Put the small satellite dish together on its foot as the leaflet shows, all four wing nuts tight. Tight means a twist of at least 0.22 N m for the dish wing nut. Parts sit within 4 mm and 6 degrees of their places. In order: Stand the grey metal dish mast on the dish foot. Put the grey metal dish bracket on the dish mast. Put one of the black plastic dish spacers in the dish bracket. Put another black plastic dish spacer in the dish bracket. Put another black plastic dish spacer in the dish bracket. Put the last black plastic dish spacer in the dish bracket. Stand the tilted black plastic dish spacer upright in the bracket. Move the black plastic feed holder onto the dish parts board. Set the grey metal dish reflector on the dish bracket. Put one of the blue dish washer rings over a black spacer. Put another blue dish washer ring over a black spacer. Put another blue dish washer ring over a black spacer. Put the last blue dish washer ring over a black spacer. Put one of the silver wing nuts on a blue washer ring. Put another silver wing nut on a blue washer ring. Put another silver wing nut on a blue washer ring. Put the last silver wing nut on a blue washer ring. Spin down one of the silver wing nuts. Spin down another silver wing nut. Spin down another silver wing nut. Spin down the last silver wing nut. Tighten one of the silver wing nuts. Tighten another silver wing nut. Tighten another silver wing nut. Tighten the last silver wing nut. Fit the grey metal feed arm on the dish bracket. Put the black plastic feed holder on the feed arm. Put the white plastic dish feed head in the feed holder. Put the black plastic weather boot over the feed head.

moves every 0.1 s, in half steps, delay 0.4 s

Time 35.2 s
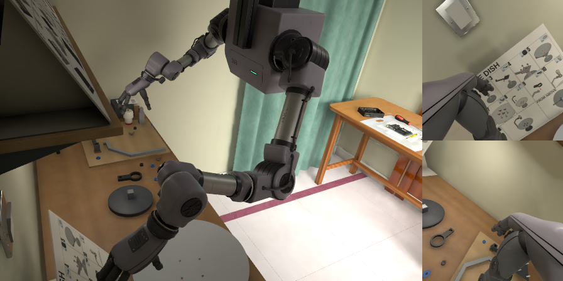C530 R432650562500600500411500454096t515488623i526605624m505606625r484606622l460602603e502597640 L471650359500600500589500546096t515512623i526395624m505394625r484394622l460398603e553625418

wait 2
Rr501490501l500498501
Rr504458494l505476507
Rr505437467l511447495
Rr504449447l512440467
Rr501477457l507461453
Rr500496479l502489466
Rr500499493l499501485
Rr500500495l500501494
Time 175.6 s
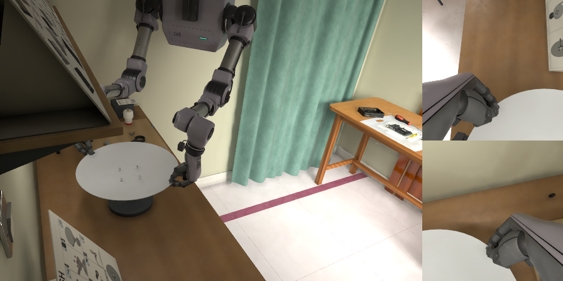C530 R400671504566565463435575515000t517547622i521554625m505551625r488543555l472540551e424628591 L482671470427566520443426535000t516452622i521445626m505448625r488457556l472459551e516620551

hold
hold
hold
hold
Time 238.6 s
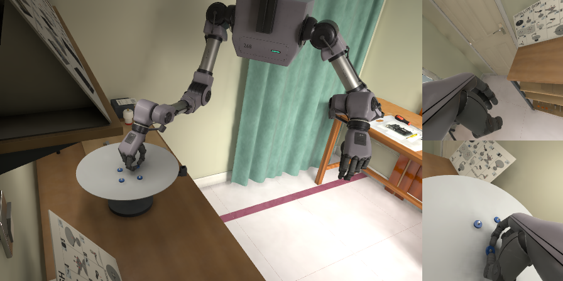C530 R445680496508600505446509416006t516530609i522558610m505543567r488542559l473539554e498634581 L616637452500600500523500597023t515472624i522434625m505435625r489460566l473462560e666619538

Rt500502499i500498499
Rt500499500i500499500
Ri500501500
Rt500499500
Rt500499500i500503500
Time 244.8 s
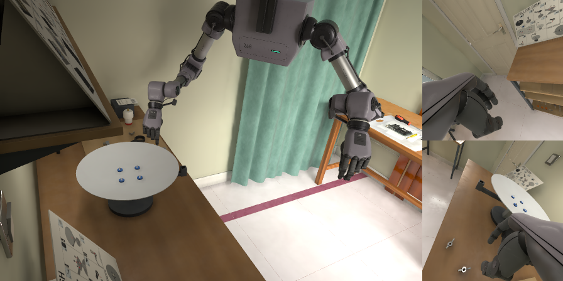C530 R455685556499600504501504400019t515522624i522568626m505543574r489541566l473537559e486629651 L616637452500600500523500597023t515472624i522434625m505435625r489460566l473462560e667619538

Rt500501500i500501500m500500501l500500501
Rt500504500i500498500m500500499r500500499l500500499
Rt500501500i500501500m500501500r500500501l500501500
R502502501t500501500i500499500
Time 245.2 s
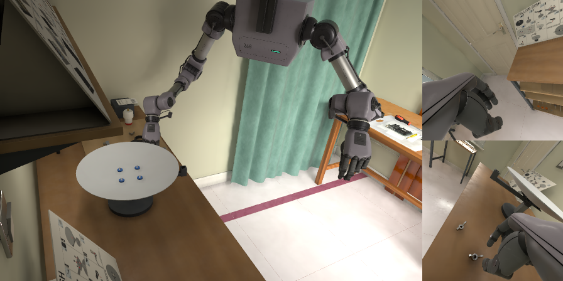C530 R454702559500600500511500401011t515526624i522561625m505543573r489541564l473537559e487630650 L616637452500600500523500597023t515472624i522434625m505435625r489460566l473462560e666619538

R501516503500498500500i500503501m500500502l500500501
R501530503502496501500
R502532501
R500528500
R499518502
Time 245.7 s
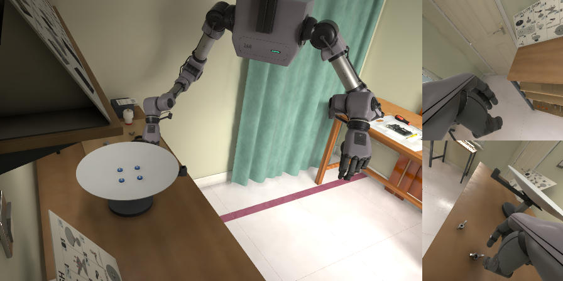C530 R454702559500600500511500401010t515529624i522562625m505544573r489540566l473538559e488630649 L616637452500600500523500597023t515472624i522434625m505435625r489460566l473462560e666619538

hold
hold
Rt500501501i500497500
Rt500504501i500494500
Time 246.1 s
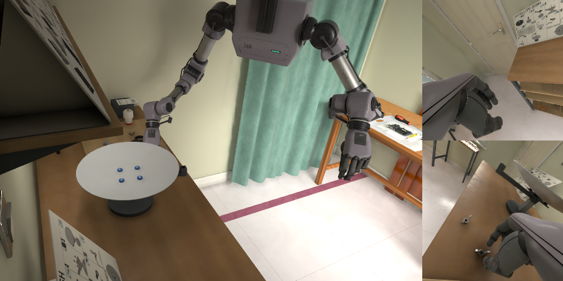C530 R454709559500600500513500401010t515528624i522564626m505543575r489540566l473538560e490632646 L616637452500600500523500597023t515472624i522434625m505435625r489460566l473462560e666619538

Rt500505500
Rt500506500i500494500
Rt500506500i500494500
Rt500505500i500494500
Rt500506499i500494499
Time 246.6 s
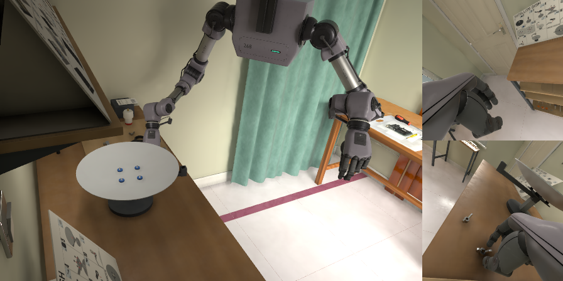C530 R454709559500600500513500401008t515529625i522561626m505543575r489540566l473538560e490633646 L616637452500600500523500597023t515472624i522434625m505435625r489460566l473462560e666619538

Rt500506499
Rt500501499
Rt500505499i499493498m500500499r500500499l500500499
Rt501508497i499489496m500500497r500500497l500500497
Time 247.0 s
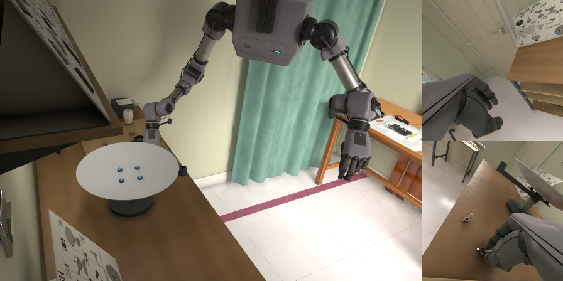C530 R454709559500600500513500401000t515536625i521554626m505543575r489540566l473538560e490633646 L616637452500600500523500597023t515472624i522434625m505435625r489460566l473462560e666619538

Rt501509497i499490496
Rt502510497m500500497r500500497
R500496500m500500497r500500497l500500498
R499472497m500500497l500500498
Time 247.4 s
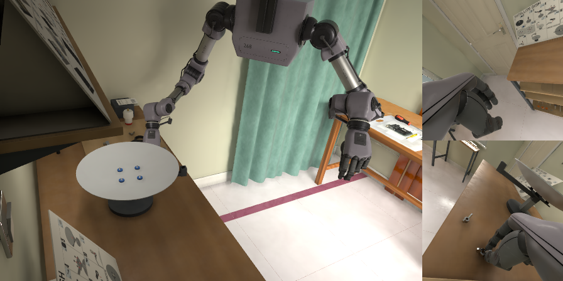C530 R454709559500600500513500401000t515538624i521552626m505543574r489540566l473538559e490633646 L616637452500600500523500597023t515472624i522434625m505435625r489460566l473462560e666619538

R498444495498498499500m500500497r500500497l500500498
R498416482499494497500i499490496m500500497r500501497l500500498
R499398468499492497500
R499388452497488497500m500500497r500501498l500501498
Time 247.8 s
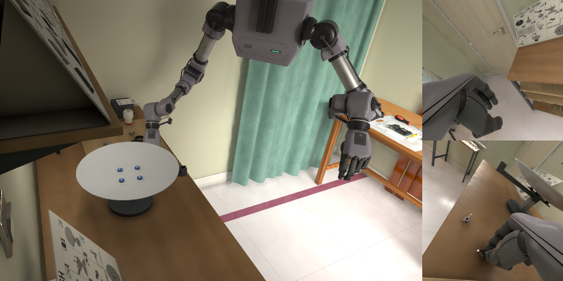C530 R454709559500600500513500401000t514539624i521551626m505544571r489540562l473538556e490632646 L616637452500600500523500597023t515472624i522434625m505435625r489460566l473462560e666619538

R500394449498486495500
R497398439498484495500t503509497m500500497r500501498l500501498
R494408430497484497500
R489420415497486497500
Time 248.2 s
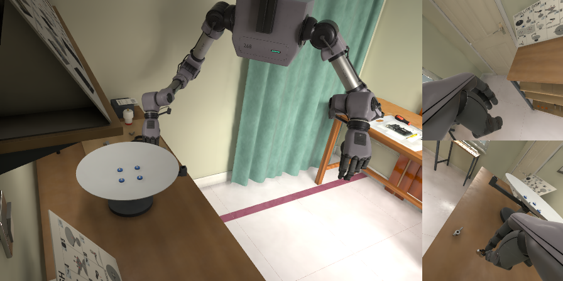C530 R453692555500600499516499401000t514539624i521551626m505544567r488541558l473538554e483628650 L616637452500600500523500597023t515472624i522434625m505435625r489460566l473462560e666619538

R485438404497486497500m500501499r500501499l500501499
R481460390497488497500
R480476382497488497500
R482490378497488497500
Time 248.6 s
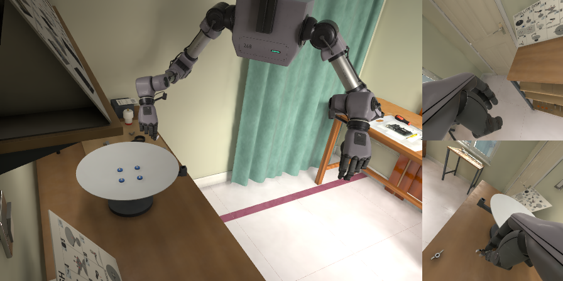C530 R453670542503600497527497404000t514539624i521551626m505544564r488542556l473539552e472626641 L616637452500600500523500597023t515472624i522434625m505435625r489460566l473462560e666619538

R482500384496488499500
R483514391497488501500
R486526401497488501500
R491538439497492501500
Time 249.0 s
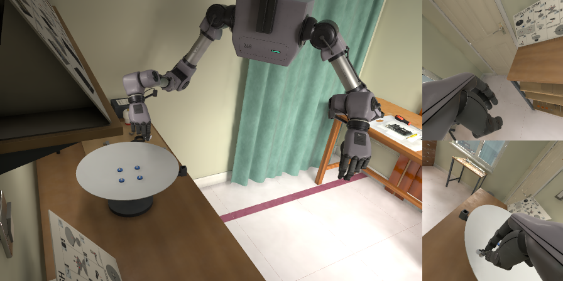C530 R448661516507600495537493407000t514539624i521551626m505545563r488543556l472540551e474631603 L616637452500600500523500597023t515472624i522434625m505435625r489460566l473462560e666619538

R493544478
R498532499
hold
hold
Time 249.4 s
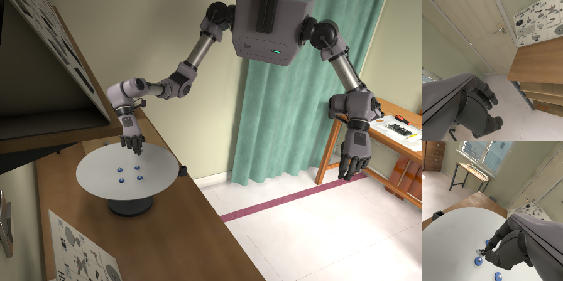C530 R445664493509599494546491412000t514539624i521551626m505545563r488543556l472540551e475624579 L616637451500600500523500597023t515472624i522434625m505435625r489460566l473462560e666619538

R497502501499500502500
hold
R500500500
R500500500
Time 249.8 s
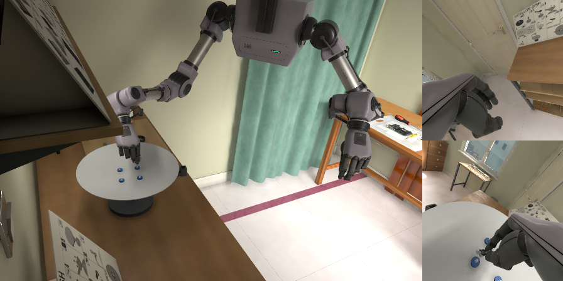C530 R445669492508599494546491412000t514539624i521551626m505545563r488543556l472540551e476624579 L616637452500600500523500597023t515472624i522434625m505435625r489460566l473462560e666619538

R497502503
R495506507
R495508509
R497508507
R499508504
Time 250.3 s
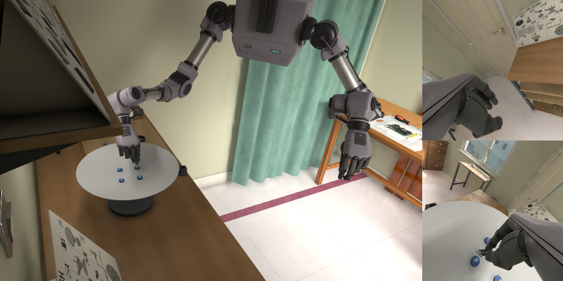C530 R445669492507600494546491412000t514539624i521551626m505545563r488543556l472540551e476624579 L616637452500600500523500597023t515472624i522434625m505435625r489460566l473462560e666619538

R499508502
R500506500
R501506498
R501508496t504509497
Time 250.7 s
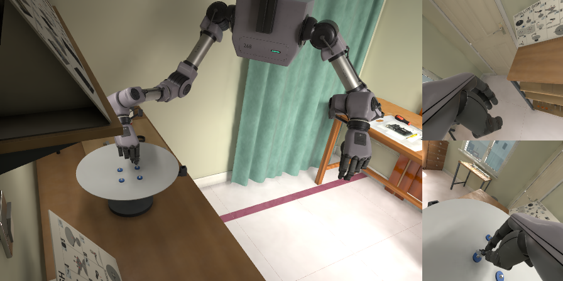C530 R444671494507600494546491412000t514539624i521551626m505545563r488543556l472540551e476625580 L616637452500600500523500597023t515472624i522434625m505435625r489460566l473462560e666619538

R500508496
R499506497
R498506499
R499504502
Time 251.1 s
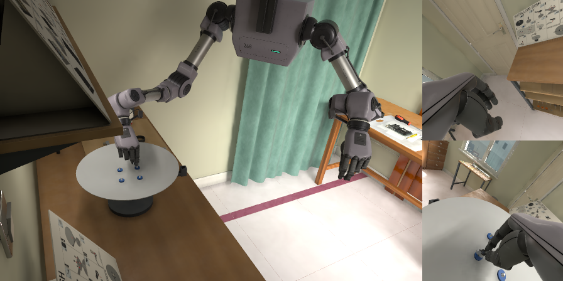C530 R443672494507600494546491412000t514539624i521551626m505545563r488543556l472540551e476625580 L616637452500600500523500597023t515472624i522434625m505435625r489460566l473462560e666619538

R500500500
R500500500
hold
hold
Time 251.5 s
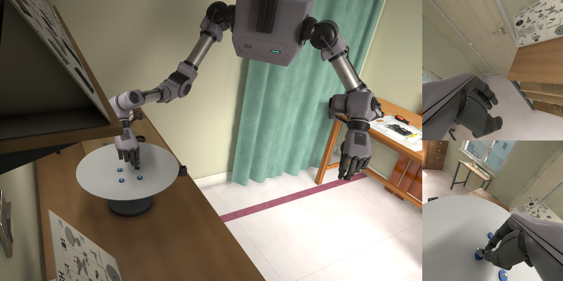C530 R444674493507600494546491412000t515539624i521551626m505545563r488543556l472540551e476624579 L616637452500600500523500597023t515472624i522434625m505435625r489460566l473462560e666619538

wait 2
Rt502507498i499492497
Rt501503499i500497499
Rt500499500i500501500
hold
Rt500499500i500501500
Rt500499500
Rt500497500i500502500
Rt501493500i501508499m500499503r500499503l500499502
Rt500491500i501511499m500499506r500499505l500499504
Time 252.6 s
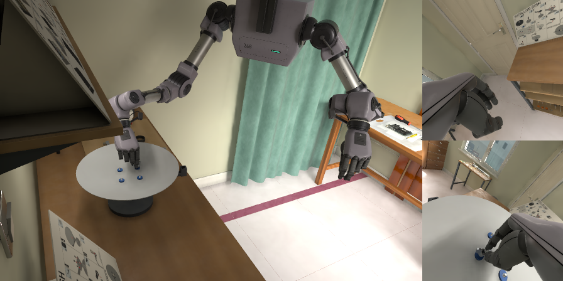C530 R443674493507600494546491412000t515538624i521553626m505545563r488543556l472540551e476625579 L616637452500600500523500597023t515472624i522434625m505435625r489460566l473462560e666619538

Rt500494500i501508500r500499505l501498505
Rt499498500m500500506r500499506l500498505
Rm500500506r500499505l500499505
R499496502t500501500r500499504
R504474508500498500500
